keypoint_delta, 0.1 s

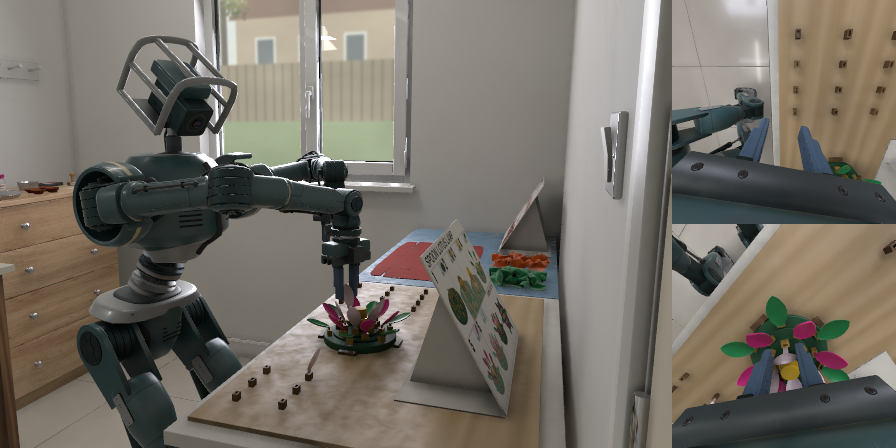R 23 387 1305, 0 100 -1, 76 1 65, 31. L -5 339 1575, 0 100 0, 84 0 -54, 41. Base. Camera 496, 0 17 99, 100 0 0

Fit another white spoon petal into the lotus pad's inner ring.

R499503500505499504497499497 L500500500 B500500500
